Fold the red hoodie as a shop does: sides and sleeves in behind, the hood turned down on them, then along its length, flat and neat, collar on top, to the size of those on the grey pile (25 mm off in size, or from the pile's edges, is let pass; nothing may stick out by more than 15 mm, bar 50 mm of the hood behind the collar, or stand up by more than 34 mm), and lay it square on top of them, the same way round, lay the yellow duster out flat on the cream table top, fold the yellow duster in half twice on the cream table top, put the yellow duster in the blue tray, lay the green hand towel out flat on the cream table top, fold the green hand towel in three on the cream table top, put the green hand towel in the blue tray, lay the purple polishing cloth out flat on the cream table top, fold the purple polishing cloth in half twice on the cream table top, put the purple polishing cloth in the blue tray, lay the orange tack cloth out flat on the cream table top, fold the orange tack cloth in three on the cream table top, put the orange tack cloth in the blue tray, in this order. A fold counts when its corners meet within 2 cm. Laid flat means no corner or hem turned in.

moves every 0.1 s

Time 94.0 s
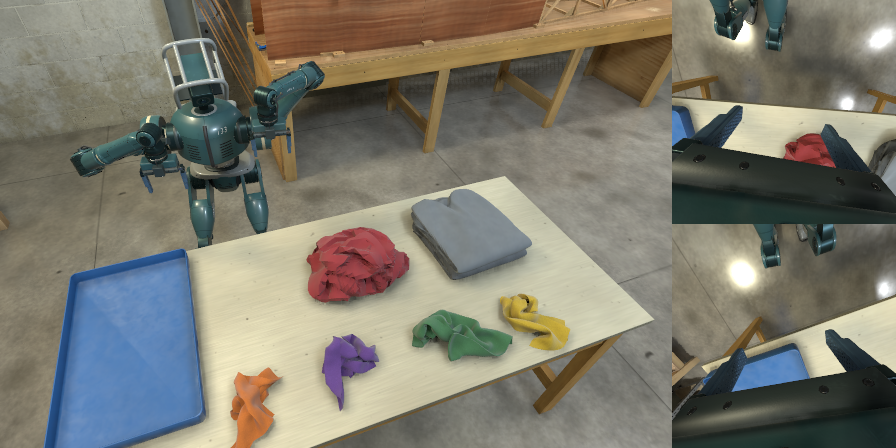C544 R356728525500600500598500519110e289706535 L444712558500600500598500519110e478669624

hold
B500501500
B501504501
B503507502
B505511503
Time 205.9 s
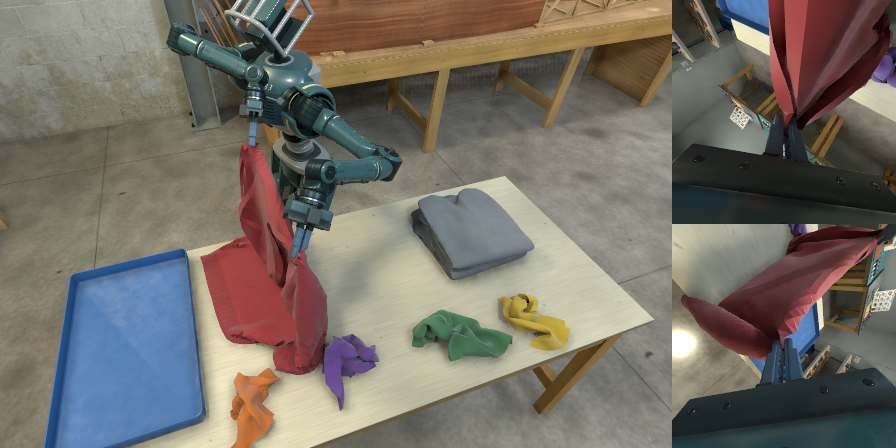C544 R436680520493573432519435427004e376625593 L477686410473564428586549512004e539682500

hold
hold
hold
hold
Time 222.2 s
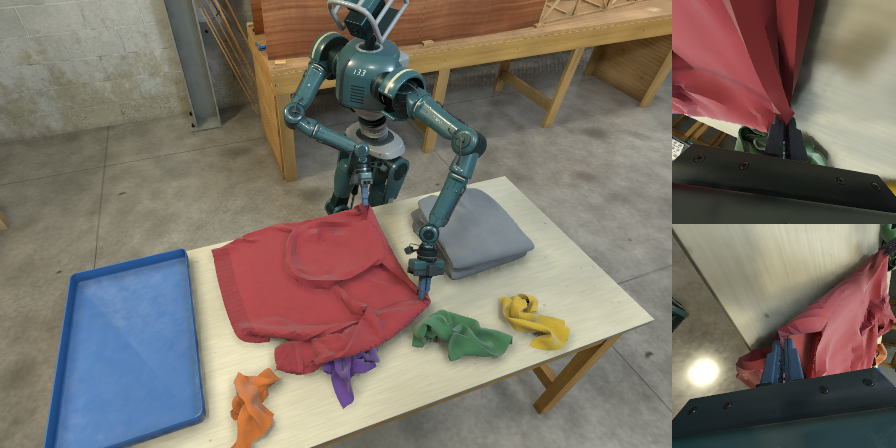C544 R531773555507577437515437424004e460707614 L573778446494582442593525526004e603674515

hold
hold
hold
hold
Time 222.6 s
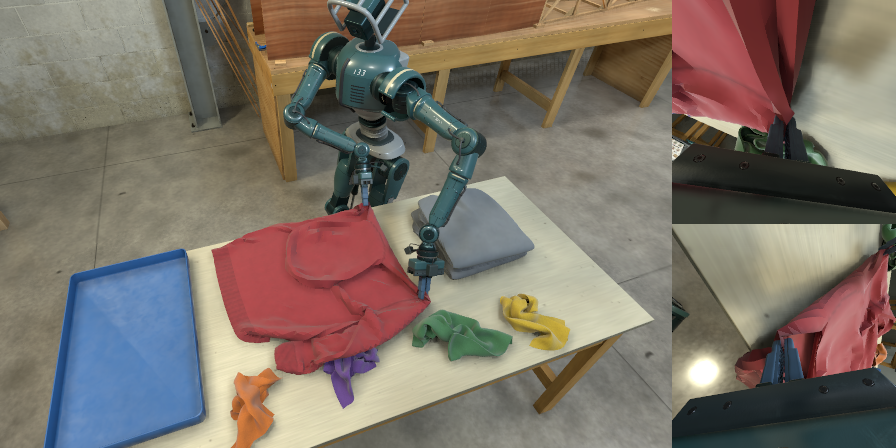C544 R531773555507577437515437424004e460707614 L573778446494582442593525526004e603674515

hold
hold
hold
hold
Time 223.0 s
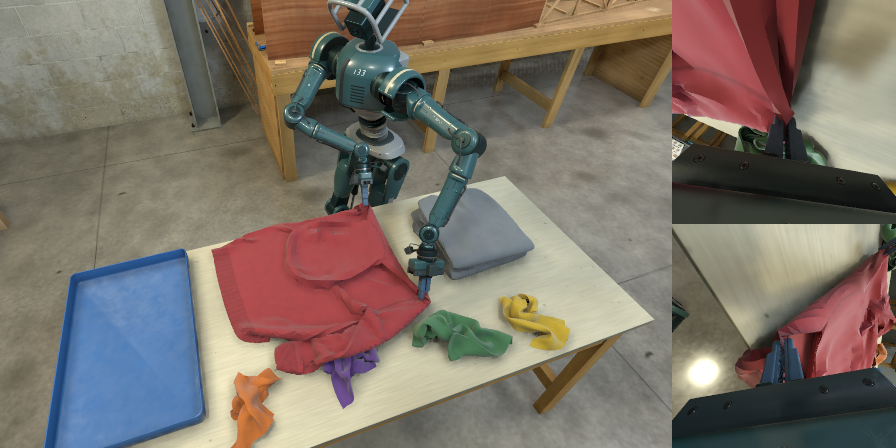C544 R531773555507577437515437424004e460707614 L573778446494582442593525526004e603674515

hold
hold
hold
hold
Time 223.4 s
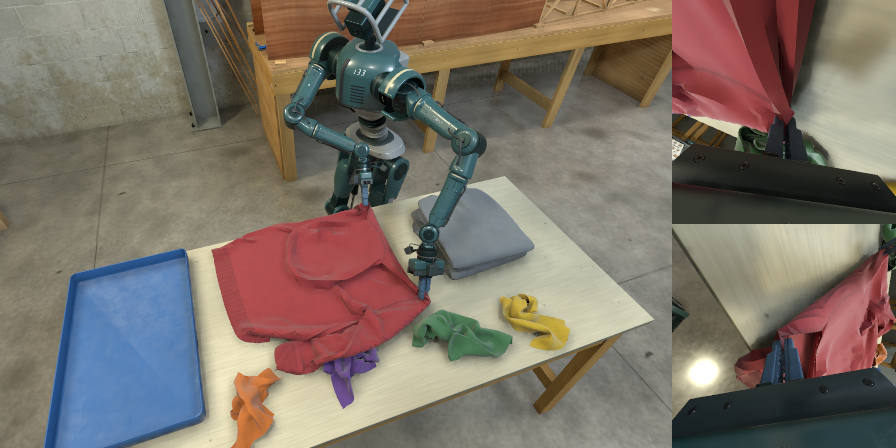C544 R531773555507577437515437424004e460707614 L573778446494582442593525526004e603674515

hold
hold
hold
hold
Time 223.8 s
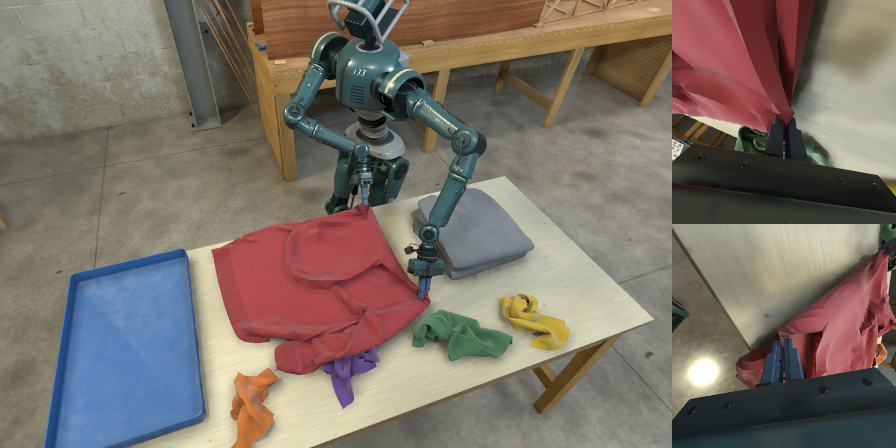C544 R531773555507577437515437424004e460707614 L573778446494582442593525526004e603674515

hold
hold
hold
hold
